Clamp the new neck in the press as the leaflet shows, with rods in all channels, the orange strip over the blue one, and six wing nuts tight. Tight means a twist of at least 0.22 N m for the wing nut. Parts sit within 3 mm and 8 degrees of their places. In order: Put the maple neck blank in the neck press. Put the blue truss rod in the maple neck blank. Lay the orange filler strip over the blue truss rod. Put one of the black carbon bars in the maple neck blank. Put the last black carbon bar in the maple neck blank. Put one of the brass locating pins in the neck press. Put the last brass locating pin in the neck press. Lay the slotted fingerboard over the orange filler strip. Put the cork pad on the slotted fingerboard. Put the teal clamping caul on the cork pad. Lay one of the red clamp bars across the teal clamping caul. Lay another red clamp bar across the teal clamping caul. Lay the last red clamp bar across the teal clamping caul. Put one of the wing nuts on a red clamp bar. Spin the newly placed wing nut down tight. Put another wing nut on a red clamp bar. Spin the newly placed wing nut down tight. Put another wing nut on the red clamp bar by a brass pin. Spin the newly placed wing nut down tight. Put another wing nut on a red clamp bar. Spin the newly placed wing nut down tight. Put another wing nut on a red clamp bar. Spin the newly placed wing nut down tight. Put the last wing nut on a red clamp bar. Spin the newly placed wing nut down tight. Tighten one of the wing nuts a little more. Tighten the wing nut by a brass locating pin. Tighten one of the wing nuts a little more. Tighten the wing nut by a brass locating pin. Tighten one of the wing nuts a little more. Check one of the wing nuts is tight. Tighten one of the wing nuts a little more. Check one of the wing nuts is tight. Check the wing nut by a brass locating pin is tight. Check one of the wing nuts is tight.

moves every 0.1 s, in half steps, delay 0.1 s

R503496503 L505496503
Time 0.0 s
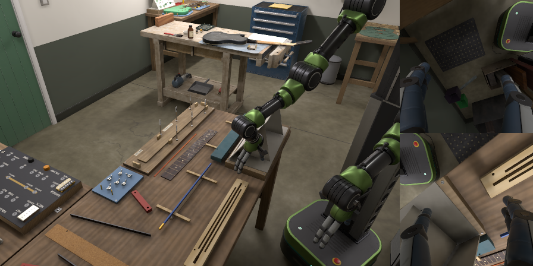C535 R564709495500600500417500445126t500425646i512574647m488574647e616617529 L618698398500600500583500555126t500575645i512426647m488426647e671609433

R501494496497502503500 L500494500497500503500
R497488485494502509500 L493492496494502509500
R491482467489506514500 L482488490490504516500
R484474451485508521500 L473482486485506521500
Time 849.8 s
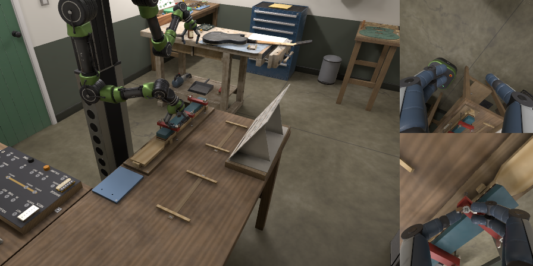C535 R477704561499600500406499466014t500484630i512516631m488514630e376658567 L489658769500600500600500502072t500545645i512457646m488456646e446649701

R498500500500530500500t500500501
R500500500500530500500t500501500
R500500500500528500500t500501500i500499500
R500500500500522500500
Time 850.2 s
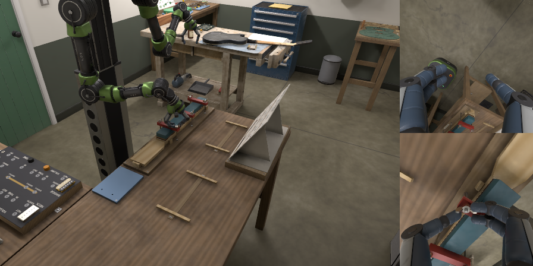C535 R477704561499600500402499483014t500483630i512515631m488514630e375658567 L489658769500600500600500502072t500545645i512457646m488456646e446649701

hold
hold
hold
hold
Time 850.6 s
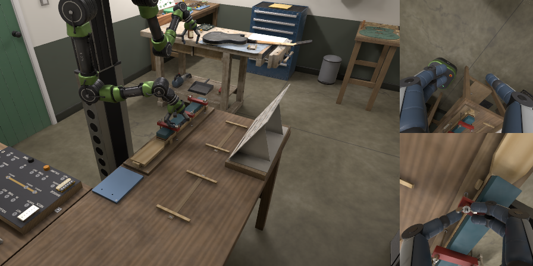C535 R477704561499600500400499492014t500484630i512515631m488514630e375658567 L489658769500600500600500502072t500545645i512457646m488456646e446649701

hold
hold
hold
Rt500500499
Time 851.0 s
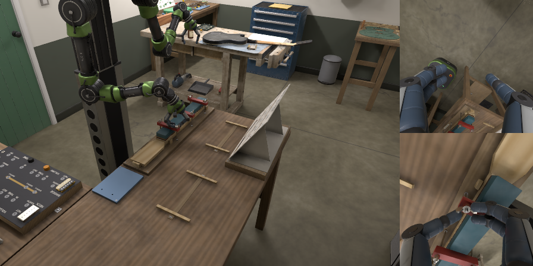C535 R477704561499600500400499492014t500484630i512515631m488514630e375658567 L489658769500600500600500502072t500545645i512457646m488456646e446649701

hold
hold
Ri500498500
hold
hold
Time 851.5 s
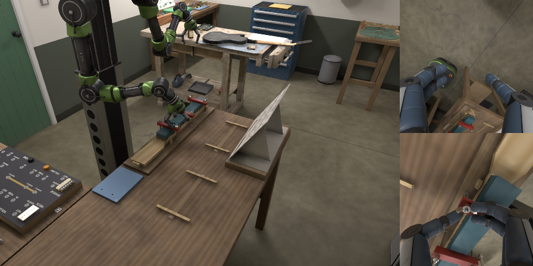C535 R477704561499600500400499492014t500484629i512515631m488514630e375658567 L489658769500600500600500502072t500545645i512457646m488456646e446649701

Ri500498499
hold
Rt500501500
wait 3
R496498499500486500500t500491500i500508499m500509500
R496498499500474500500t500489500i500510499
R496492499500468500500t500489500i500511499
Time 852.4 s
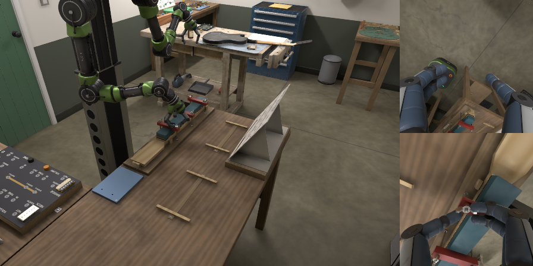C535 R477704561499600500400499490016t500483629i512516630m488516630e375658567 L489658769500600500600500502072t500545645i512457646m488456646e446649701

R497482497500470498500t500496500i500508500
R497470497500476498500t500501500i500502501
R495464497500478500500t500502500i500499501
R494468499500472500500
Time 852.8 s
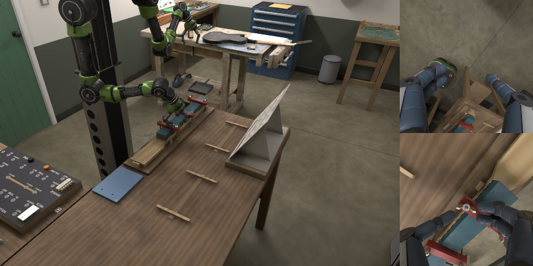C535 R477702561500600500404500473034t500474629i512526630m488523630e375658567 L489658769500600500600500502072t500545645i512457646m488456646e446649701

R490478500500464500500i500498500
R485486501500458500500
R481492504500456500500
R474494506500454500500
